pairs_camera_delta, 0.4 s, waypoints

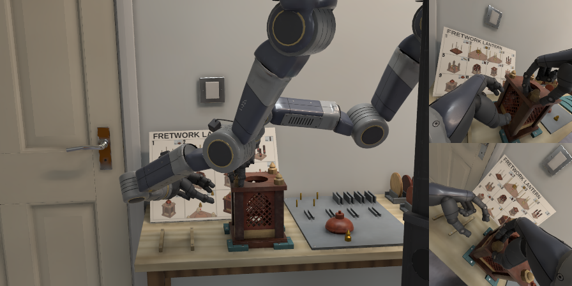R 64 99 1407, 3 98 21, -28 -20 94, 29, tips 15 24 124, 24 68 125, 5 68 125, -10 43 57, -22 41 52. L -15 138 1430, 87 43 23, 4 42 -91, 51, tips 15 -14 125, 24 -80 126, 6 -80 126, -10 -40 66, -21 -39 59. Base. Camera 581, -3 -98 -21

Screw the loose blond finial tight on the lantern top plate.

R: position x=+1 y=+0 z=+0 rotation rx=-1.8 ry=-48.6 rz=-10.6 grip=+6 thumb thumb_x=+0 thumb_y=-2 thumb_z=+0 index index_x=+0 index_y=+3 index_z=+0 middle middle_x=+1 middle_y=+4 middle_z=+0 ring ring_x=+0 ring_y=-2 ring_z=+8 little little_x=+1 little_y=-2 little_z=+6 | L: position x=+0 y=+0 z=+0 grip=+1 thumb thumb_x=+0 thumb_y=+0 thumb_z=+0 index index_x=+0 index_y=+0 index_z=+0 middle middle_x=+0 middle_y=+0 middle_z=+0 ring ring_x=+0 ring_y=+0 ring_z=+0 little little_x=+0 little_y=+0 little_z=+0 | base forward=+0 left=+0 turn_left=+0.0
